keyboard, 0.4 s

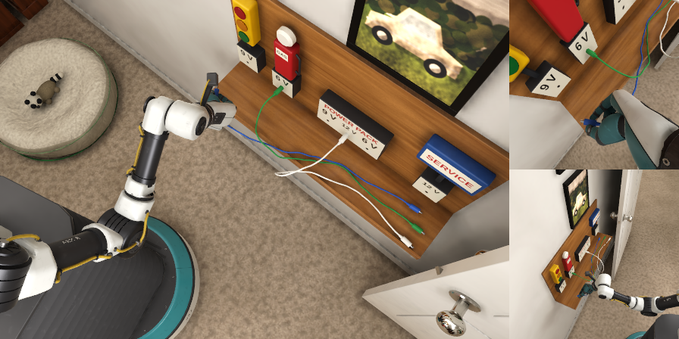R -177 1012 548, -30 57 77, 80 58 -12, 1, tips 16 36 124, 16 60 126, 7 44 67, -10 42 59, -22 41 53. Base. Camera 1105, -7 95 32, 100 7 0

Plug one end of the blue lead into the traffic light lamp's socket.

> d15 r11 w11 k1 e16 j9 x1 middle 0 0 1 little 0 0 1
